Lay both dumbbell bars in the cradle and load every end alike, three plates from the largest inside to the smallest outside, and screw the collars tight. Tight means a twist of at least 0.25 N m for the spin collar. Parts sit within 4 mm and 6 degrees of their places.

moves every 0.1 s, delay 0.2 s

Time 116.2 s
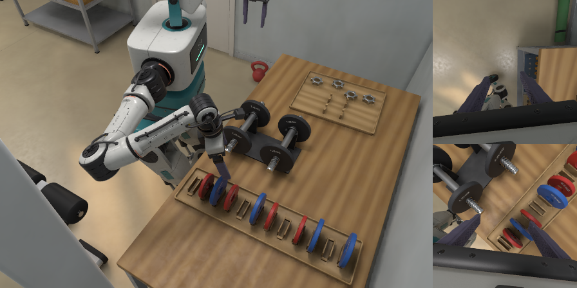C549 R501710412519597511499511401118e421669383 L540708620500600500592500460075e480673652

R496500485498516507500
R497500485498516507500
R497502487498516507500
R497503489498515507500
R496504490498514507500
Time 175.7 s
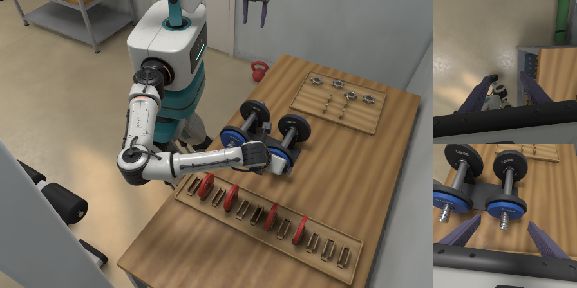C549 R540716415532580551584501446116e443670381 L540708620500600500592500460075e479671652

R502496484500516502500
R503498485499517502500
R505499485499518502500
R505500483499518502500
R504501483499517502500
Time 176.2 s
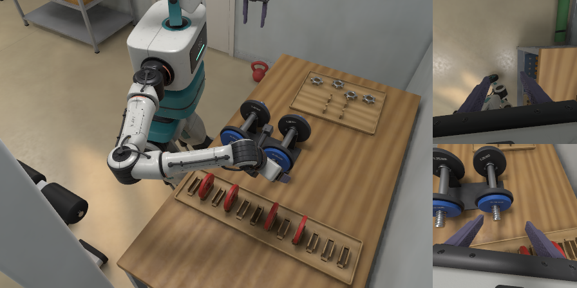C549 R541713405542582539564503423103e438669381 L540708620500600500592500460075e479671652

R504501483500517501500
R504500483500518501500
R504500483499518502500
R504500484499517502500
R504500484499517502500
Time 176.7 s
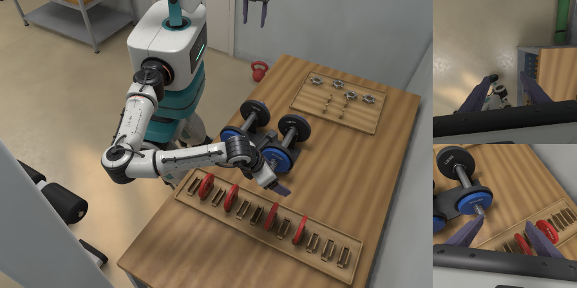C549 R543714396550584522534504406103e435669381 L540708620500600500592500460075e479671652

R504499482499518502500
R504499482500518502500
R503499483500517502500
R503499483499517502500
R502500483499518502500
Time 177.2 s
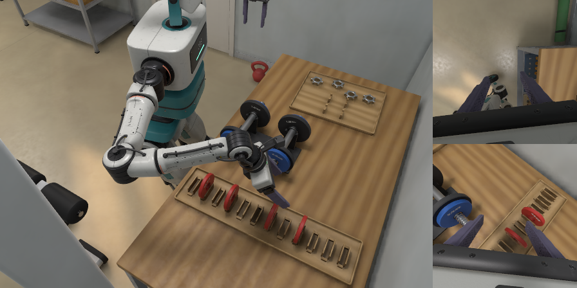C549 R545713386551586504501504400103e436669381 L540708620500600500592500460075e479671652

R502501484499518502500
R503502485499517502500
R503503485499517502500e511496500 Le500500501
R502505486499517502500
R503505487499516501500
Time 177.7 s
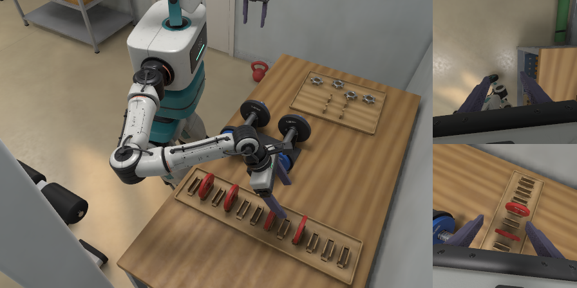C549 R546714377546588486467502405103e441668381 L540708620500600500592500460075e479671652

R504509488500513501500
R508516487500507501500
R512523487
R513526489
R512526492
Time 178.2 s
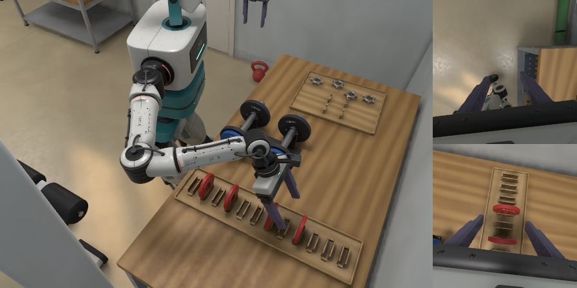C549 R549721370540589477450501413103e448669381 L540708620500600500592500460075e479671652

R510523493
R509519495
R507515497
R505511498
R504510498
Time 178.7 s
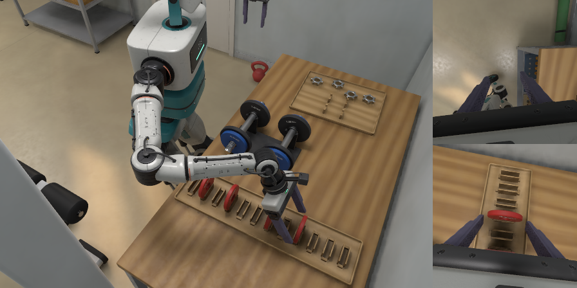C549 R555733367541589477450501413103e453672381 L540708620500600500592500460075e479671652

R504509498
hold
R501501500
R500500500500500500460
R500500500500500500460
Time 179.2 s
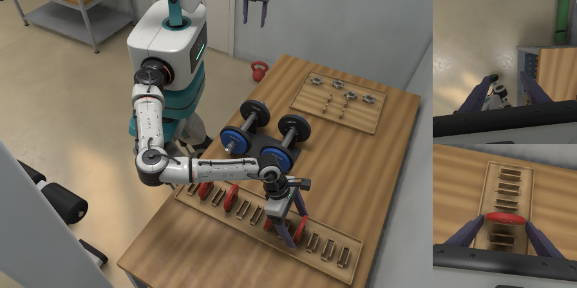C549 R557737366541588477450501413103e454673382 L540708620500600500592500460075e479671652

R500500500500500500460
hold
R500500500500500500460
R500500500500500500490
R500500500500500500490
